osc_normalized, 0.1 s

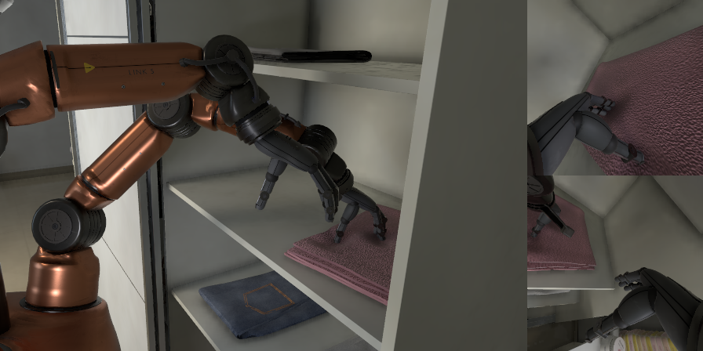R 514 16 1153, 0 0 -100, 100 0 0, 81, tips 13 -10 103, 18 89 104, 3 90 105, -11 90 102. L 627 262 1002, 0 0 -100, -92 -40 0, 81, tips 13 9 104, 18 -90 104, 4 -91 105, -10 -90 102. Camera 567 -532 1373, -17 94 -30, 98 19 3

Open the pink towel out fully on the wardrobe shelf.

[0.000, 0.000, 0.000, 0.000, 0.000, 0.000, -1.00, 0.000, 0.000, 0.000, 0.000, 0.000, 0.000, 0.000, 0.000, 0.000, 0.000, 0.000, 0.000, -0.028, -0.028, 0.002, 0.001, 0.001, 0.112, -1.00, 0.000, 0.000, 0.000, 0.000, 0.000, 0.000, 0.000, 0.000, 0.000, 0.000, 0.000, 0.000]
